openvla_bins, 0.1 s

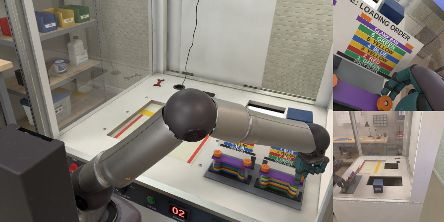R 409 201 888, -1 87 49, 63 -37 68, 23, tips 15 27 124, 24 65 125, 7 65 125, -10 41 66, -21 39 60. Base. Camera 693, 1 -87 -49

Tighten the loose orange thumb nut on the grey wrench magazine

127 128 128 128 156 144 0 129 140 123 127 122 126 128 123 126 128 128 126 128 128 126 128 128 128
